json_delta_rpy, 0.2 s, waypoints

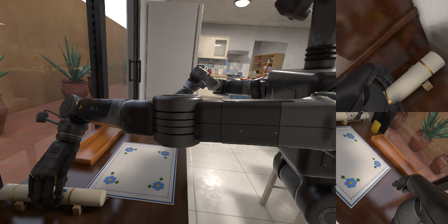R 454 -179 908, 0 0 -100, 94 35 0, 96, tips 15 -12 123, 21 106 124, 4 106 125, -13 107 122, -28 104 102. L 673 273 811, 0 0 -100, 10 -99 0, 35, tips 15 -22 124, 21 -72 125, 4 -71 125, -13 -68 122, -27 -70 109. Base. Camera 331 531 1145, 21 -94 -28, -97 -23 6

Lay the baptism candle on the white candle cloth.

{"right": {"position": {"x": -0.1, "y": 0.0, "z": 0.1}, "rotation": {"roll": 0.3, "pitch": 0.1, "yaw": -0.2}, "thumb": {"thumb_x": 0.0, "thumb_y": 0.1, "thumb_z": 0.0}}, "left": {"position": {"x": 0.3, "y": 0.4, "z": 23.9}, "rotation": {"roll": 0.1, "pitch": -0.2, "yaw": 0.2}, "grip": 0.20, "thumb": {"thumb_x": 1.0, "thumb_y": -19.0, "thumb_z": -4.0}, "index": {"index_x": -0.9, "index_y": 12.8, "index_z": -3.0}, "middle": {"middle_x": 0.0, "middle_y": 5.0, "middle_z": -1.0}, "ring": {"ring_x": 0.0, "ring_y": 3.4, "ring_z": -1.0}, "little": {"little_x": 0.0, "little_y": 2.0, "little_z": 0.0}}, "base": {"forward": 0.2, "left": -0.1, "turn_left": 0.0}}
